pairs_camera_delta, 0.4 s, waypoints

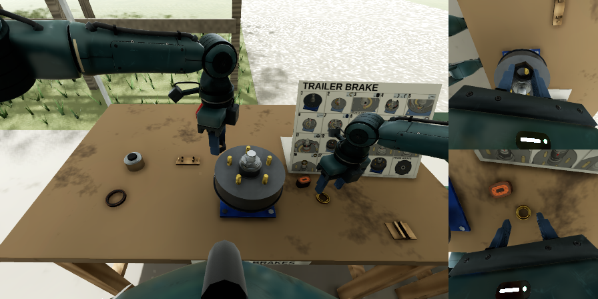R 302 107 575, 0 72 70, 97 -18 19, 54. L -16 -13 494, 0 72 69, 30 -66 69, 35. Base. Head 0 44. Camera 1337, 0 -72 -70

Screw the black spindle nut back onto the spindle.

R: position x=+1 y=+2 z=+0 rotation rx=+0.0 ry=+0.1 rz=+0.0 | L: position x=+74 y=+1 z=-12 rotation rx=-0.1 ry=-8.5 rz=-8.5 grip=-11 | base forward=+0 left=+0 turn_left=+0.0
